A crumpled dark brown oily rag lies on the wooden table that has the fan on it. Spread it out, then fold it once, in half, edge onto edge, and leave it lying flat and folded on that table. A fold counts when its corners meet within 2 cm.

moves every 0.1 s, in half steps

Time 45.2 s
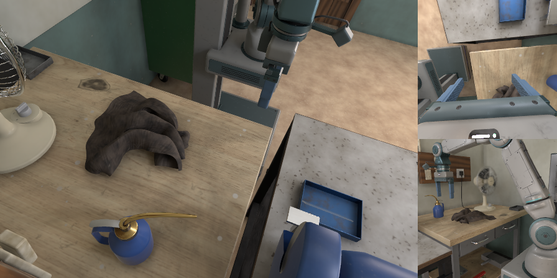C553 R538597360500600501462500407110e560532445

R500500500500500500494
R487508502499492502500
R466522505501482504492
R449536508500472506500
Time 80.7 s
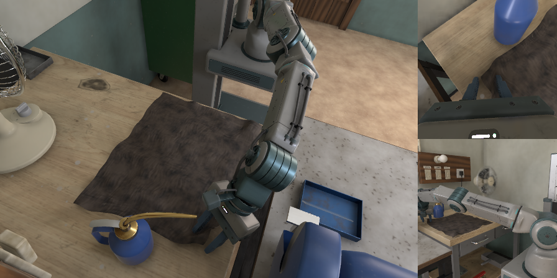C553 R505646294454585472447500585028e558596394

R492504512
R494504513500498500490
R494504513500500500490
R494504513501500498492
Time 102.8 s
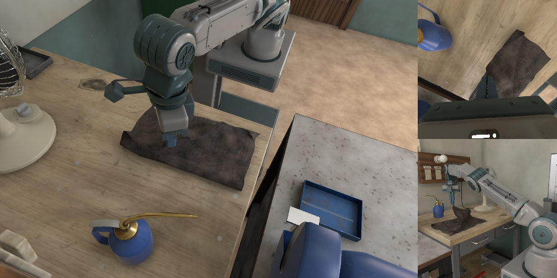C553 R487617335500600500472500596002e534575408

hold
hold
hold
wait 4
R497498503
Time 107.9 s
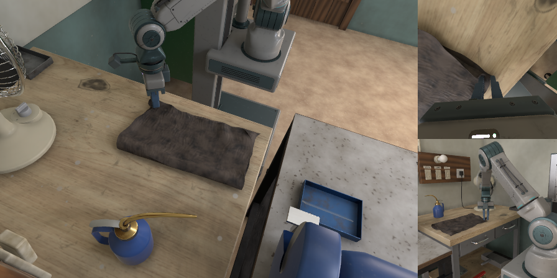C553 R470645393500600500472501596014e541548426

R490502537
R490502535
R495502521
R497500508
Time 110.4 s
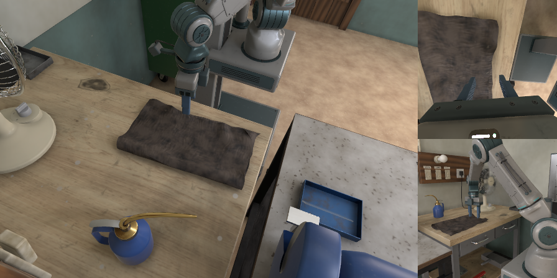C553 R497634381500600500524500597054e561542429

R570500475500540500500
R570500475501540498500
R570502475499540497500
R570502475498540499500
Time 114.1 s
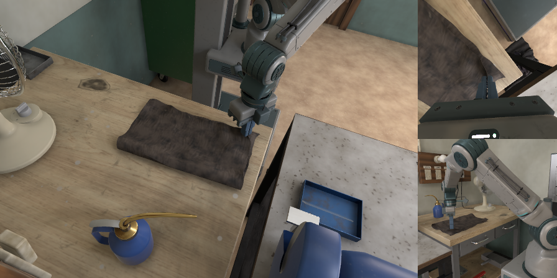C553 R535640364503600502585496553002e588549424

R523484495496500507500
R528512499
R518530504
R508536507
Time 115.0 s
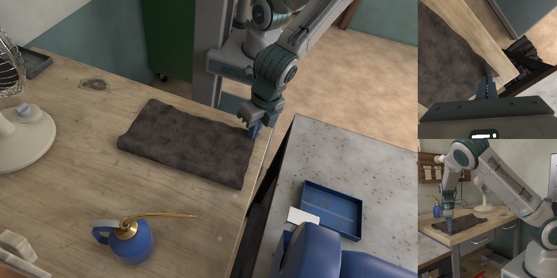C553 R540644365500600500585500553002e592549426

R500508500500500500512
R502508501
hold
R500500500
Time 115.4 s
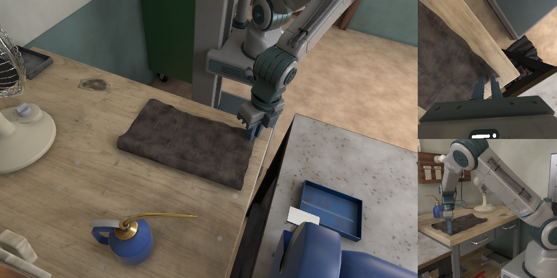C553 R540645365500600500585500553014e592550426

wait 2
R502500501
R509502505
R517504512
R522504516
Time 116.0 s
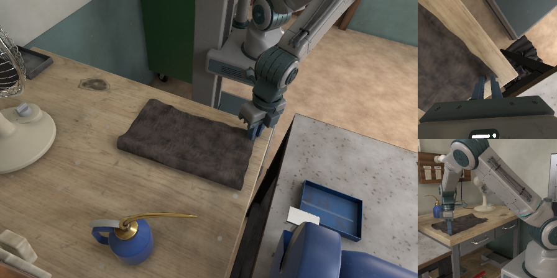C553 R541646366500600500585500553014e593549427

R524502517
R526502515
R526502515
R526502515
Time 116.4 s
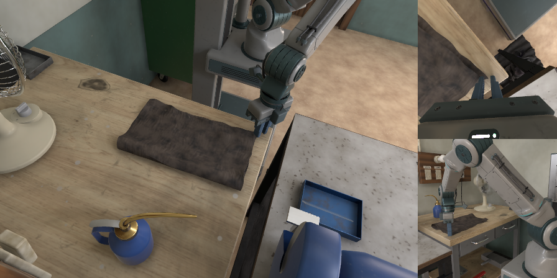C553 R547646369500600500585500553014e596547430

R523500514
R513500511
R505500504
hold
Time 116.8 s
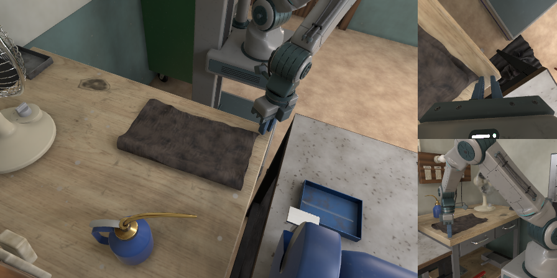C553 R550646371500600500585500553014e597546433

hold
R500476500500500500510
R498452499500500500535
R490434499
R480432497500500500522
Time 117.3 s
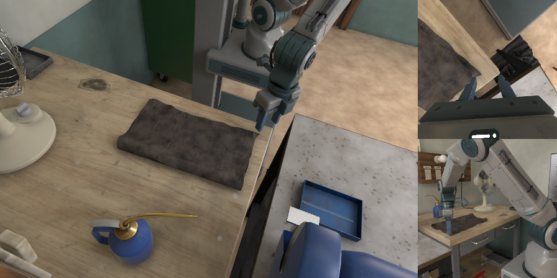C553 R549638371500600499585500553049e596543436

R472440497
R472456497
R482478496
R494492498
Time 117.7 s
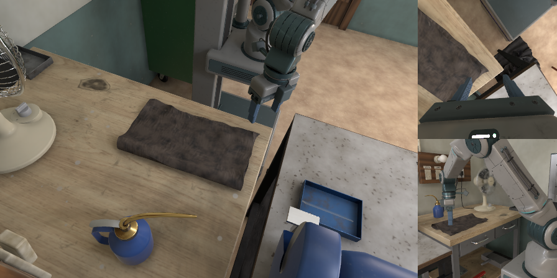C553 R544629370500600500585500553070e593541438

hold
R500500500
R498504499502500501487
R493520496503500497500
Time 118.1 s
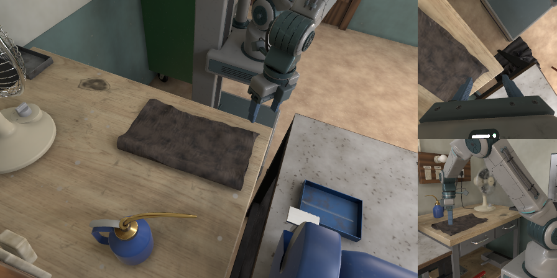C553 R544629370500600500585500553058e593541437

R488540492504500493483
R483556488506500489500
R483560488506500489493
R484552490505500491500
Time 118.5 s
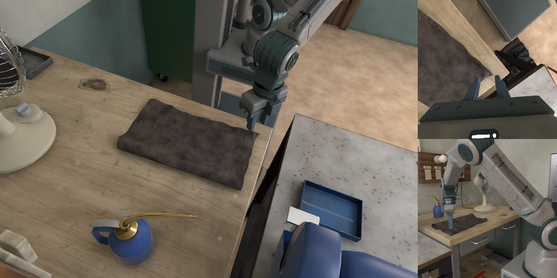C553 R541639368506600504585493553034e590547428

R489542494504500495500
R495532496
R498528499500500500489
R496516499
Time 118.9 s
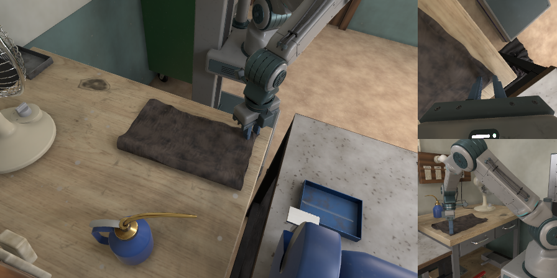C553 R539646367509599506585490552023e588551423

R491506495500500500489
R488504492
R488504492500500500494
R488504492500500500494
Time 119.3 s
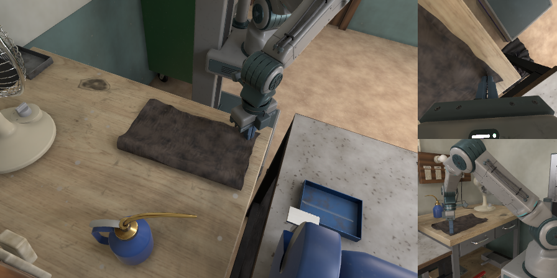C553 R537647366509599506585490552002e587552421

R489504494
R493504496
R496504499
hold
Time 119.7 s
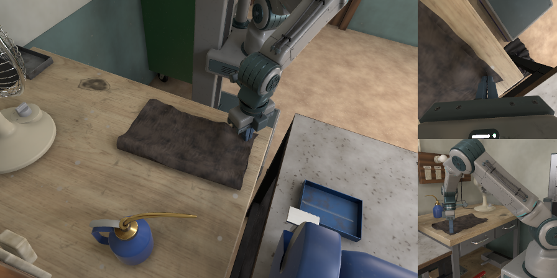C553 R536647365509599506584490553002e586553420

hold
R499482497497500503500
R499460496495500509500
R503444497492500512500
R510444495492500512500e529480533
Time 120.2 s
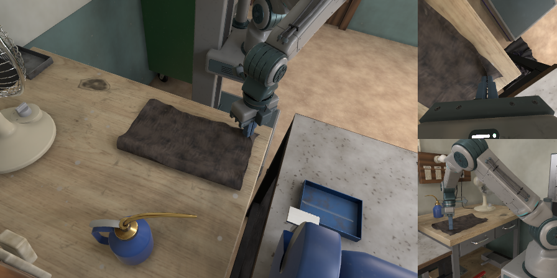C553 R536640364504600502585496553002e588549425

R520458492495500509500e526488524
R529478489e521496513
R534492488e516500508
R533498490e515502505
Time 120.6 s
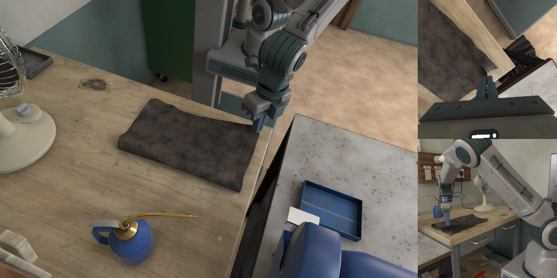C553 R541635362500600500585500553002e593548428

R521500495e509502503
R507500498e504500501
hold
hold
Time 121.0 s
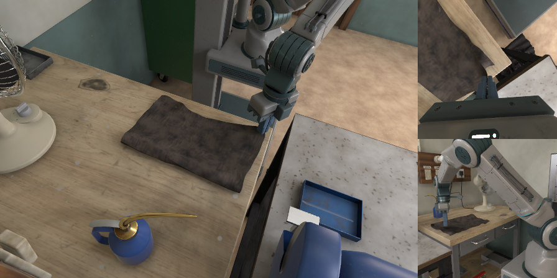C553 R544635362500600500585500553002e594548429

hold
R500500500
hold
R499500502
R492508512
R485516520
R487528519
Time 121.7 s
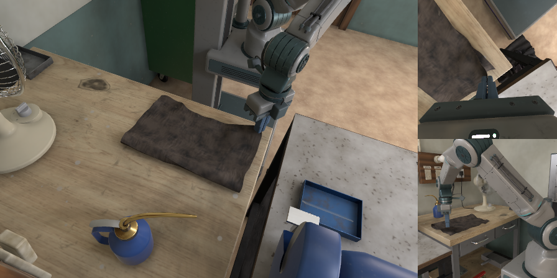C553 R542637364500600500585500553002e593548429

R492538510
R497544503
R497540501500500500512
R499524502
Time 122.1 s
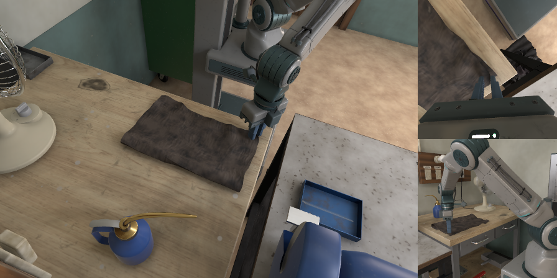C553 R541645365500600500585500553014e593550426

hold
hold
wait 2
R502500501
R509502505
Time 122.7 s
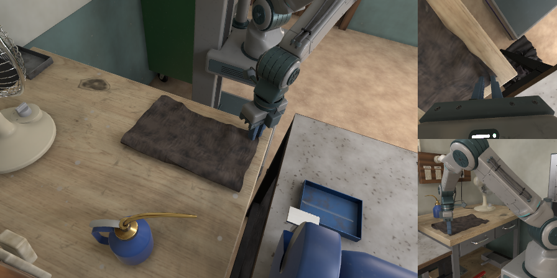C553 R542645365500600500585500553014e593550426

R518504510
R523504514
R524502517
R524502517
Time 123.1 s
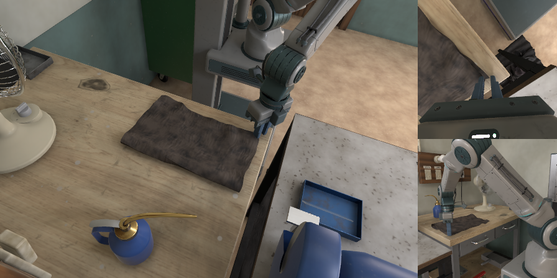C553 R546646368500600500585500553014e596548429

R524502517
R525502515
R523500514
R514500509
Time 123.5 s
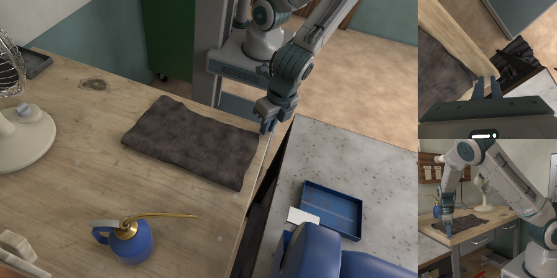C553 R551646371500600500585500553014e598547433

hold
hold
R500472500500500500504
R496446501500498500508
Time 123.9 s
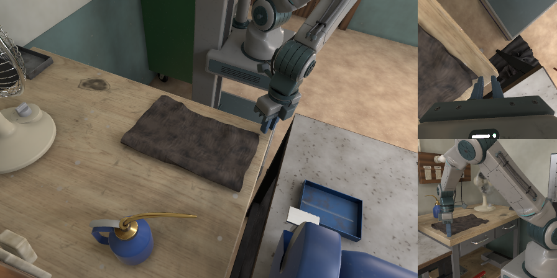C553 R551643371500600500585500553022e598546434

R481440506500490500500
R459456514500480500503
R438476519500470500500
R426492525500464500503
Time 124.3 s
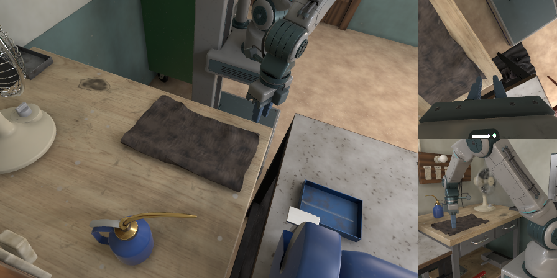C553 R542635374500600500575500566028e593541438

R419500525500462500500
R419500527500460500500
R419498527500460500500
R419500527500460500505
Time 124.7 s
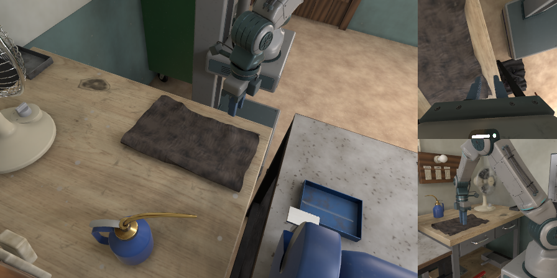C553 R525635380501600500554500584033e581538437

R419500525499460502500
R419500525499462502503
R421498526502462501500
R419500527502460501503
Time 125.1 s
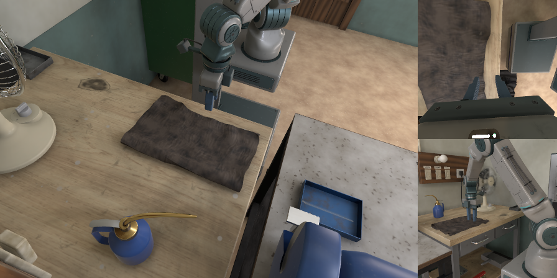C553 R508635385500600500528500596039e571538435

R419500527500460500500
R419500527500460500503
R419500525500460500500
R419500525499460502503
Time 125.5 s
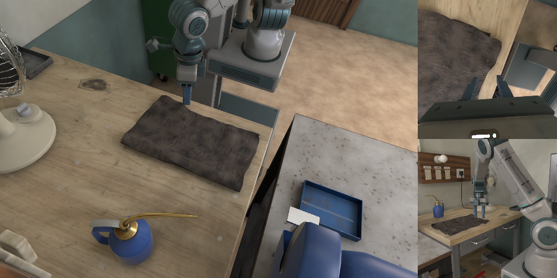C553 R492635391500600500499500600045e560539434

R421500528499462502500
R423498526500462500500
R436498520500470500500
R455500514500478500500
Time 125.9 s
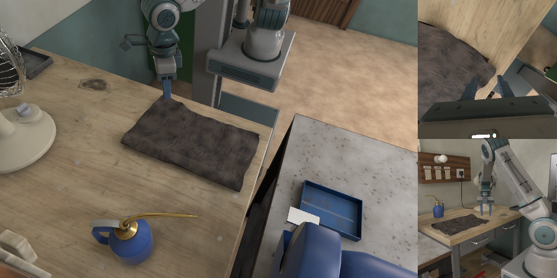C553 R477635395500600500476500597045e549541433

R478500507500488500500
hold
hold
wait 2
R499522510500500500497
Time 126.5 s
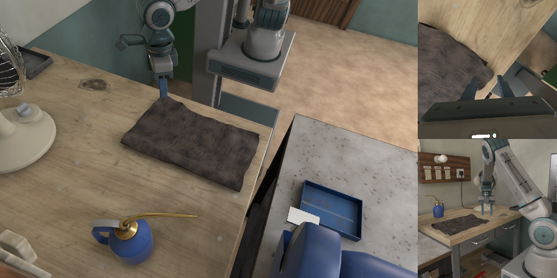C553 R475635396500600500472500596045e547541433

R496544518500500500496
R495552520
R497544514
R499536508
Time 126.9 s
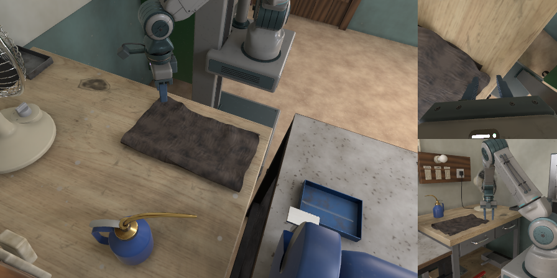C553 R475644399500600500472500596041e545543431

R499528502499500502487
R502516494
R505506487500500500486
R504504482
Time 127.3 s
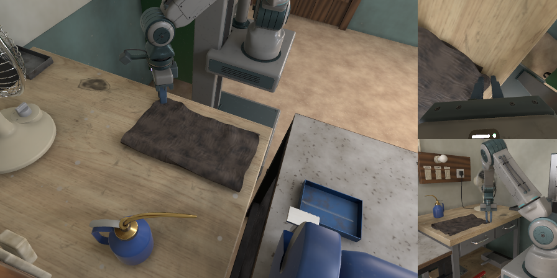C553 R475647398500600499472501596014e544544430

R505504485501500498493
R506504483500500500493
R505504485500500500495
R504504489
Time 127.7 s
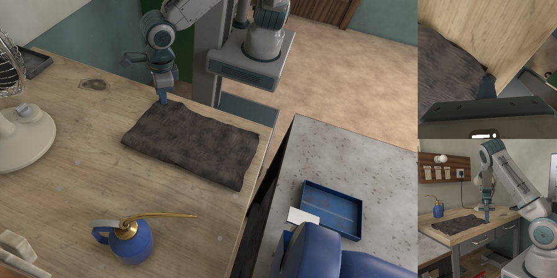C553 R476647395500600499473501596000e545545428

hold
hold
R502482501502500501507
R500458506502500501540
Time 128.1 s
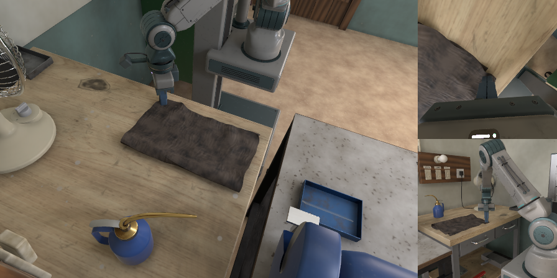C553 R476647395500600500473500596004e545545429

R495446509500500500540
R492452512500500500516
R495470509
hold
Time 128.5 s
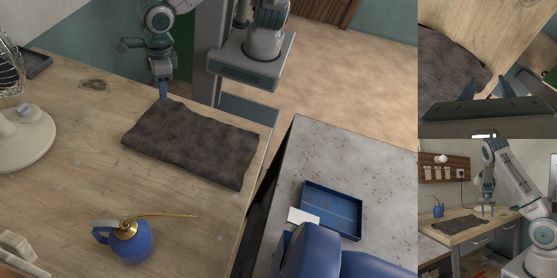C553 R475637397500600500472500596050e547542433

hold
hold
R503510497497488497493
R508520496495476496486
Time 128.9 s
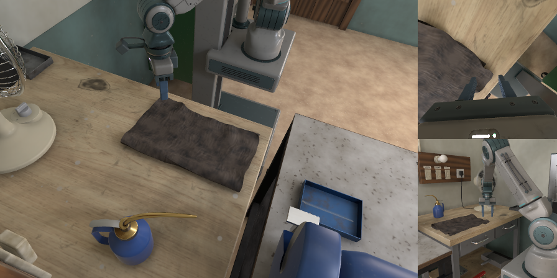C553 R475638397501600499467501594037e546542433

R508528494492470497500
R510526495492470497495
R508526496494472498500
R508526496494478498500
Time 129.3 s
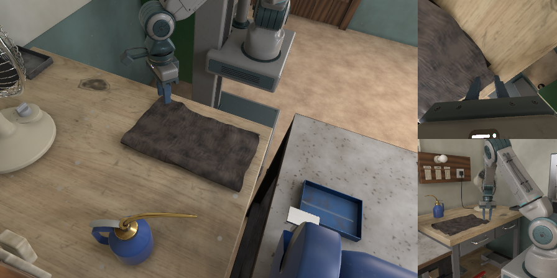C553 R477644396503600495449506586031e543542434

R505526498496488499500
R500524500
hold
R500506500500500500493
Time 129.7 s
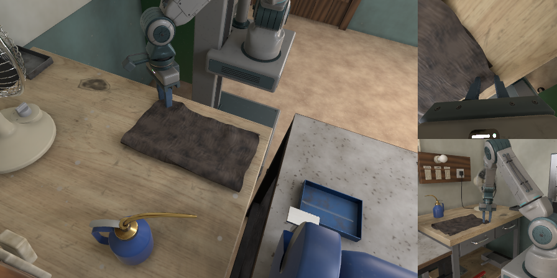C553 R477647396504600494446507584027e542542433

R503506497499500497500
R506506494497500497492
R508506490495500496500
R508506490493500496492
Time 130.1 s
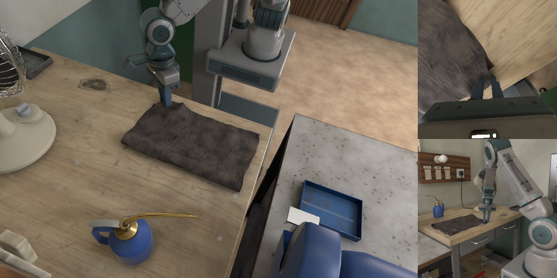C553 R478647395505599491446510584007e541542434

R508506490493500496500
R507506492495500496495
R508506490497500497500
R506506489
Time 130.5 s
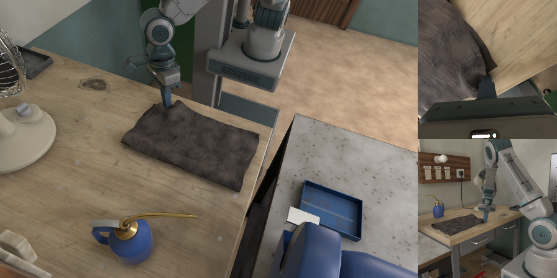C553 R479647393507599489446514583000e541542434

R504506493
hold
hold
R494506511
R486506523
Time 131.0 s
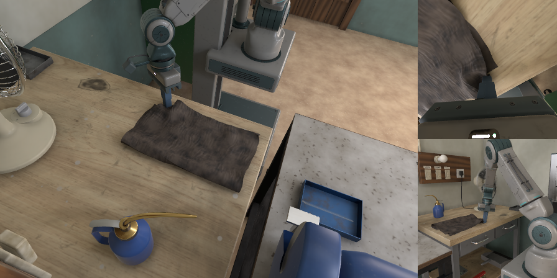C553 R479647393507599488446514583000e541542434

R478504533
R479502531502498501500
R487492519510490508500
R498480506519480513510
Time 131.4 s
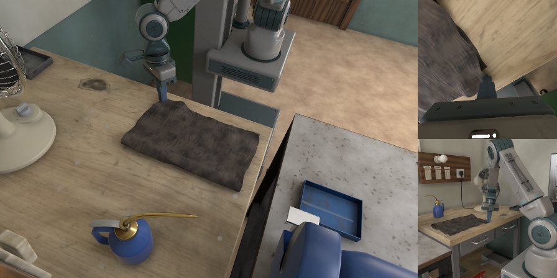C553 R475647399506599491444511582000e539542435

R507474498516472514500
R507478498509468510522
R506482496505464504500
R509486492502460501515
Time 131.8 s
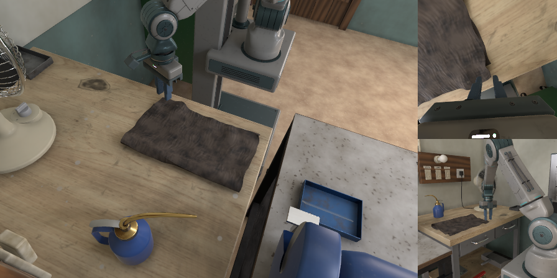C553 R477642398500600500426500568025e543541436

R508486494500460500500
R508488496500462500500
R506492496500476500500
hold
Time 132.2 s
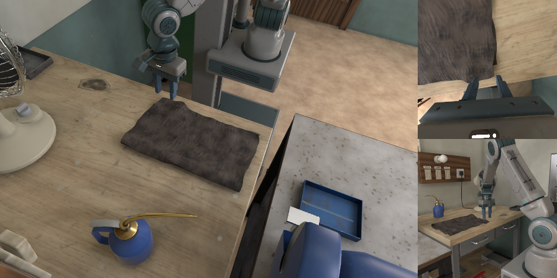C553 R478640397500600500412500547040e543539438

hold
hold
R506522496500494500496
R509540492500490500500
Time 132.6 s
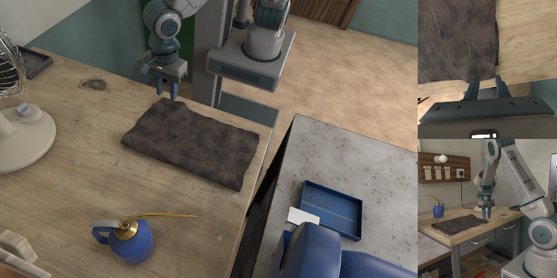C553 R479643396500600500410500544036e543539437

R507544492500492500500
R503532497
R500518500
R500508500
